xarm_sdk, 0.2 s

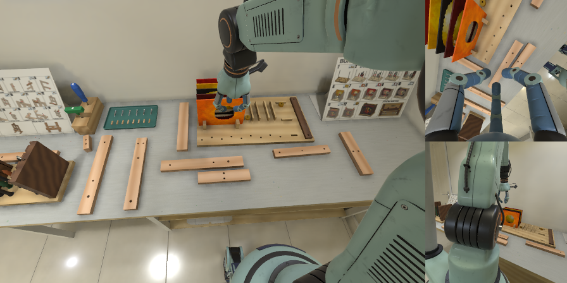R 452 178 322, 17 2 -99, -98 -6 -17, 23, tips 0 -19 147, 17 10 146, -17 10 147. Base. Camera 40 213 742, 54 3 -84, 5 -100 0
arm.set_servo_cartesian([452.2, 178.1, 322.4, -170.1, 0.5, -86.2])
arm.set_gripper_position(140)
arm.move_thumb(0.0, -19.5, 146.9)
arm.move_index(17.4, 10.1, 146.4)
arm.move_middle(-16.9, 9.9, 146.5)
base.move(0.0, 0.0, 0.0)

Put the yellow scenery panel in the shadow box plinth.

arm.set_servo_cartesian([482.2, 181.5, 312.4, -169.6, 0.5, -86.2])
arm.set_gripper_position(142)
arm.move_thumb(0.0, -19.6, 146.9)
arm.move_index(17.0, 9.4, 146.5)
arm.move_middle(-16.7, 10.4, 146.8)
base.move(0.0, -0.1, 0.0)
